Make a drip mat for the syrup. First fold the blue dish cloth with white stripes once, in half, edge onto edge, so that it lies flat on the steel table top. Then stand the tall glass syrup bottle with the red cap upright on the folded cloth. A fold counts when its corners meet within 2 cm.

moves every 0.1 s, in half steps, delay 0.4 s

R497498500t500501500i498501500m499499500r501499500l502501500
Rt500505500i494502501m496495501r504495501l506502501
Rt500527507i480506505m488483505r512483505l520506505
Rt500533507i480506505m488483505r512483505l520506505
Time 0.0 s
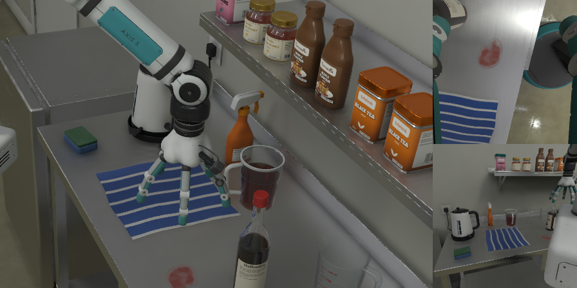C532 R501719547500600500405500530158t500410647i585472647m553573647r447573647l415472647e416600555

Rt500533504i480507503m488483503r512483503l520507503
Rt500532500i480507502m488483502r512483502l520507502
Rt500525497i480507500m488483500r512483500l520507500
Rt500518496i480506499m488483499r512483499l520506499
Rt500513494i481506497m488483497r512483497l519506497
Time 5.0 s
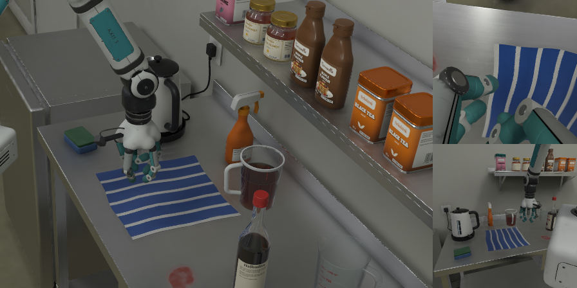C532 R472750605500600500534500594033t500475647i480507593m514520646r486520646l473491647e419604579

R500540500e502540501
R498534499e498538499
R498536499e498538499
R498538499e498540499
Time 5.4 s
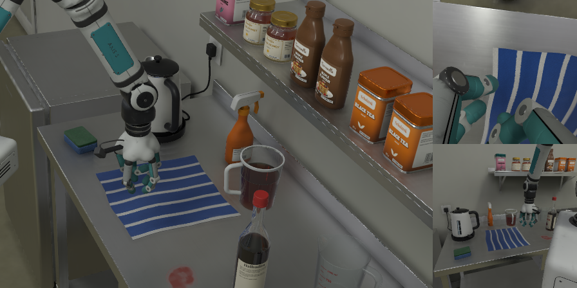C532 R472759605500600500534500594033t500475647i480507593m514520646r486520646l473491647e420611580

R498540499e500542500
R498536499e497540498
R500524497e491534496
hold
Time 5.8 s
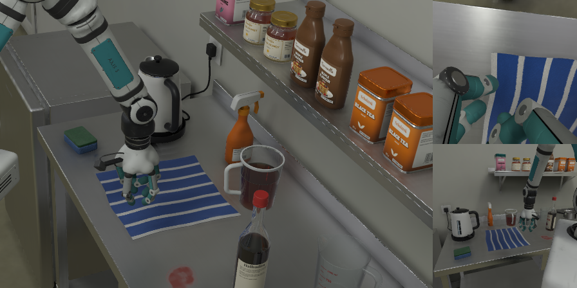C532 R472768605500600500534500594033t500475647i480507593m514520646r486520646l473491647e420620580

R498500499
hold
hold
hold
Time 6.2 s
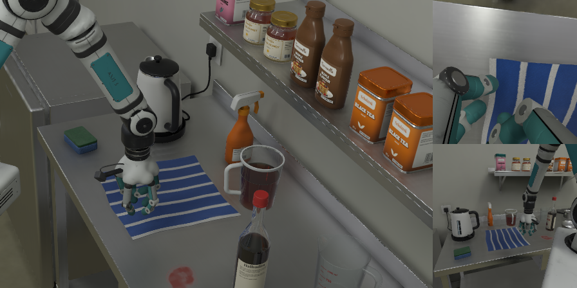C532 R472775605500600500534500594033t500475647i480507593m514520646r486520646l473491647e419628579

Rl508503501
Rl511504498
Rl517506492
Rl517506491
Rl516505490
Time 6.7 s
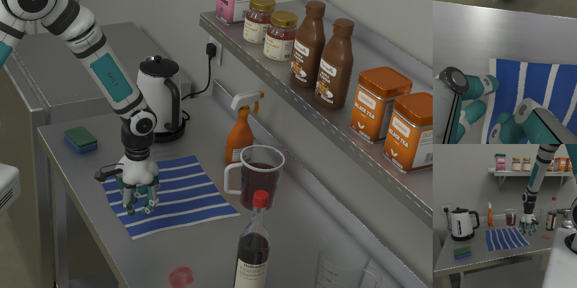C532 R472775605500600500534500594033t500475647i480507593m514520646r486520646l473491647e419629579

Rl515505489
Rl514505488
Rl513504487
Rl512504486
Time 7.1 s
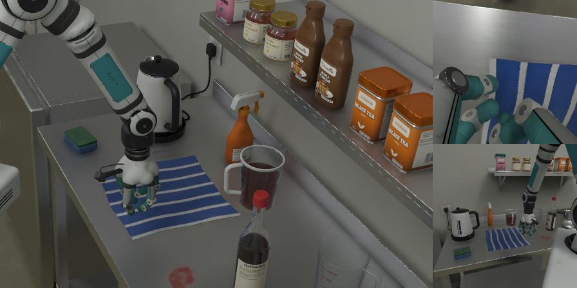C532 R472775605500600500534500594033t500475647i480507593m514520646r486520646l489497641e419629579

Rl511503485
Rl510503485
Rl509503485
Rl507502486
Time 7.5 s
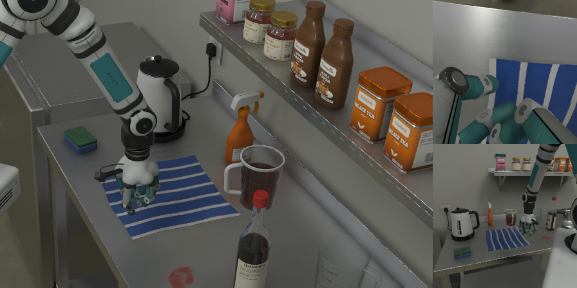C532 R472775605500600500534500594033t500476647i480507593m514520646r486520646l506502628e419629579

Ri500499502
Rl506502487
R500500497l506502487
Rl506502487
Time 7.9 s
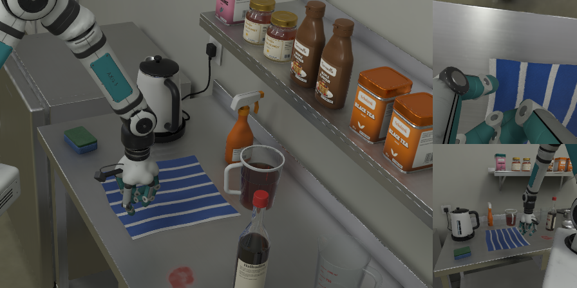C532 R472775605500600500534500594033t500476647i480508590m514520646r486520646l515505615e419629579

Rl506502487
Rl506502487
hold
R500506497l506502486
R501522496
R502538494
R503544492
R503546492l506501486
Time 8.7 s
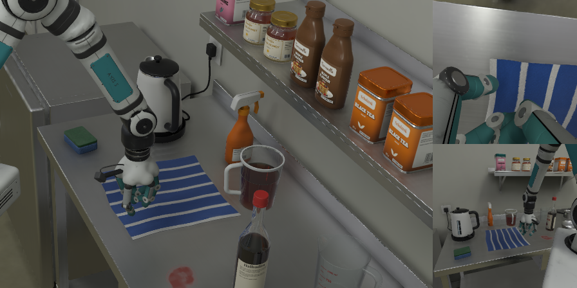C532 R472775604500600500534500594033t500476647i479508589m514520646r486520646l515505613e419629579

R500546493
R500540493
R501526496
R498516499
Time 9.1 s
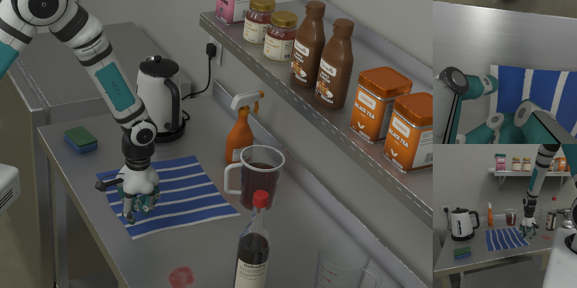C532 R473782604500600500534500594033t500476647i479508588m514520646r486520646l514505612e424633581

R497514500
R498510499
hold
hold
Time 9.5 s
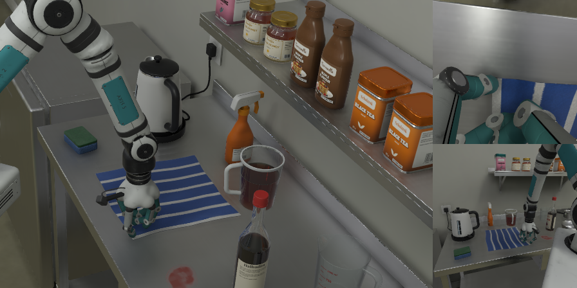C532 R473791602500600500534500594033t500476647i479507588m514520646r486520646l514505612e430638583

hold
hold
R498502499
R498504499
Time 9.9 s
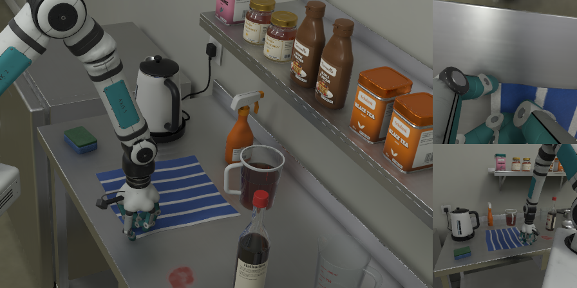C532 R473793602500600500534500594033t500476647i479507588m514520646r486520646l514505612e432639584

R498504499
R498506499
Rt500501500
R498504499t500502499
Rt500503499
hold
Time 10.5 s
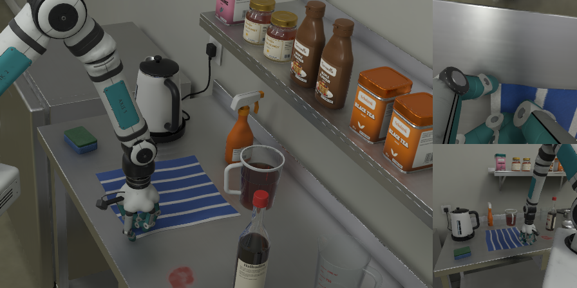C532 R473793603500600500534500594032t500476647i479507588m514519646r486519646l514505612e432639584

Rt500499500
Rt500498501
Rt500513500m495493500r505493500
Rt500516498m493491498r507491498
Rt500515498m493490497r507490497
Rt500519493m492489495r508489495
Rt500518490m492489494r508489494
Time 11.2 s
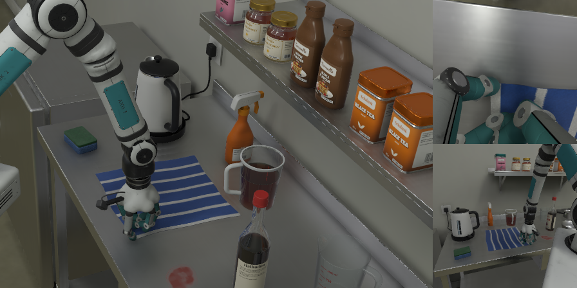C532 R473793603500600500534500594031t500477646i479507588m514519646r486519646l514505612e432639584

Rt500525481m492489493r508489493
Rt500525480m492488492r508488492
Rt500525481r508487492
hold
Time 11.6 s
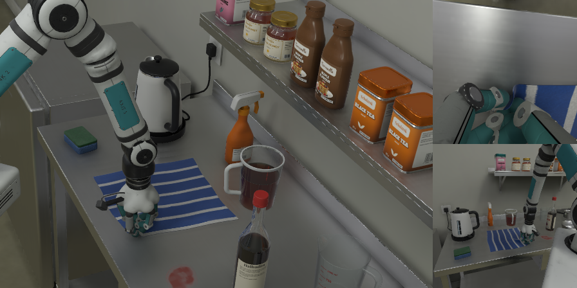C532 R473794602500600500534500594004t500495645i479507588m507510644r493510644l514505612e432640584

hold
R498484503r508486491
R496468512
R494456521
R491454528502498501500
R488460539502494501500
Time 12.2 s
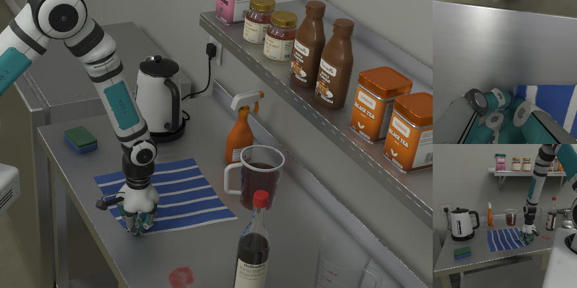C532 R473793602500600500534500594003t500496645i479507588m507511645r494510645l514505612e432640584

R486470545500492500500
R486474549500492500500
R484474551500492500500
R484472551500490500500
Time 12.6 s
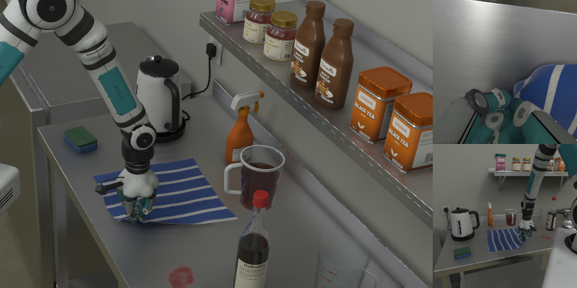C532 R472784608500600500533500594003t500496646i479507588m506511645r494511645l514505612e426635584

R483472550500490500500
R482470547502490501500
R481468546502490501500
R479468544500490500500
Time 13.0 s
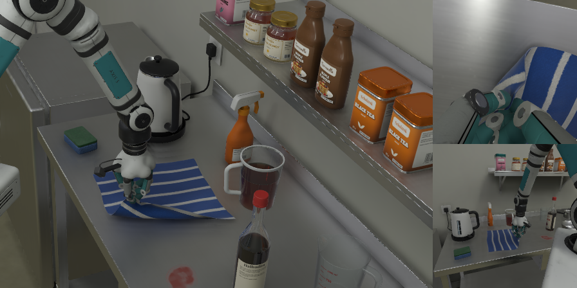C532 R469779619500600500527500596003t500496646i479507588m506511645r494511645l514505612e421632587

R479470542500490500500
R484476531502492501500
R493484520502494501500
R497492508
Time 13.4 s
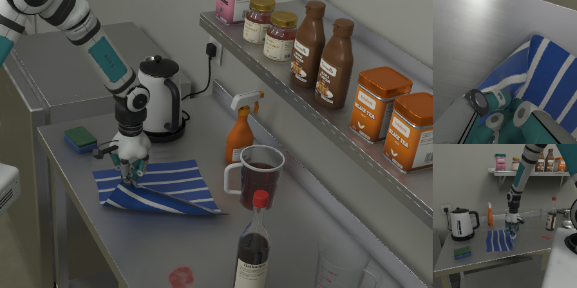C532 R465772630500600500519500598003t500496646i479507588m506511645r494510645l514505612e416631589

hold
hold
hold
hold
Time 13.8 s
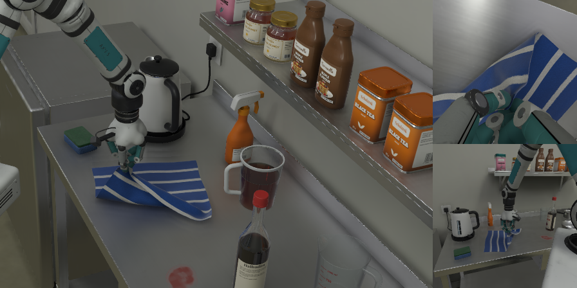C532 R462768636500600500514500599003t500496646i479507588m506511645r494510645l514505612e412629591

hold
R491490506501496498500
R482482514501492498500
R479478522498488499500
R481482526498484499500
R487496530500476500500
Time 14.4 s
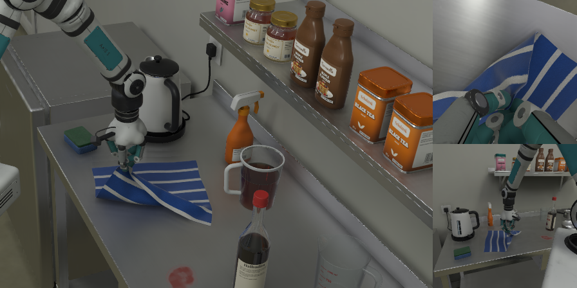C532 R462768636500600500514500599003t500496646i479507588m506511645r494510645l514505612e412629591

R493510532502470501500
R498516536500468500500
R499516534500468500500
R498514529500472500500
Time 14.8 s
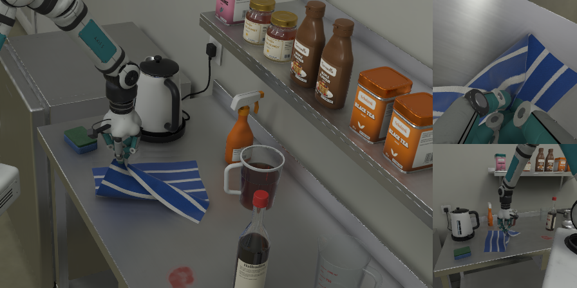C532 R458764641501600500505500600003t500497646i479507588m506511645r494510645l514505612e409628591

R499512522500476500500
R501506516503484500500
R500504507502492501500
hold
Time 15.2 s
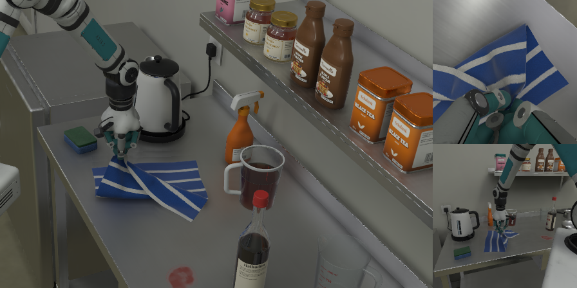C532 R458768649500600500482500598003t500497645i479507588m506511645r494510645l514505612e410631596

hold
R498498499501500498500
hold
hold
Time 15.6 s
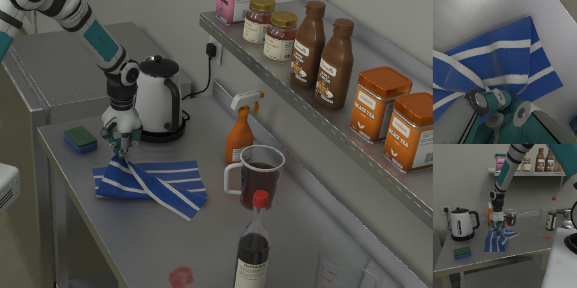C532 R458770653500600500469500595003t500497645i479507588m506512645r494510645l514505612e412633599

R487502508500496500500
R474508518499492502500
R466512525499488502500
R464516525500486500500
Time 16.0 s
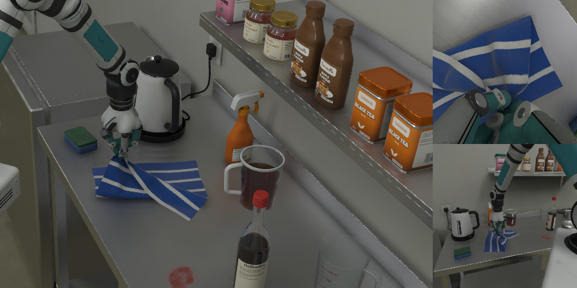C532 R458770653501600500469500595003t500497645i479507588m506512645r494510645l514505612e411633599

R464520525500486500500
R465522524500488500500m493486491
R469524524502488501500
R470528523502488501500
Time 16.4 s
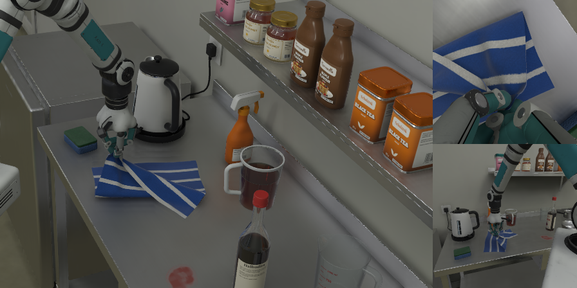C532 R452772657500600500463500593003t500497645i479507588m505512645r494510645l514505612e410635603

R476530522500490500500
R482534521500490500500
R487536520502492501500
R492534517502494501500
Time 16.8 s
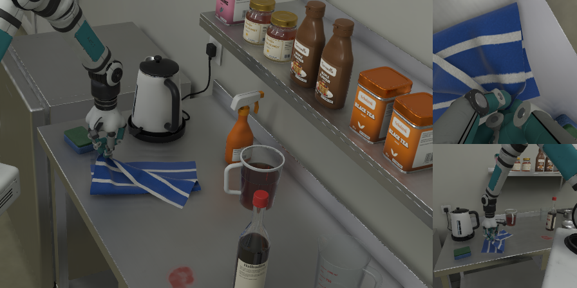C532 R446777662500600500455500589003t500497645i479507588m505512645r494510645l514505612e409637607

R496526512500496500500
R497518508501496498500
R498508503
hold
